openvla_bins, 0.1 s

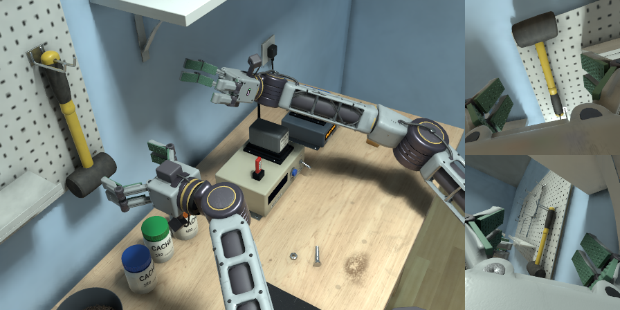R -73 -162 1019, -72 0 -69, -61 -47 63, 112. L -198 26 909, -81 -29 50, -57 56 -60, 112. Camera 962, -5 -76 -65

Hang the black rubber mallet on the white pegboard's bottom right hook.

128 128 128 128 128 128 255 135 130 123 125 132 124 255
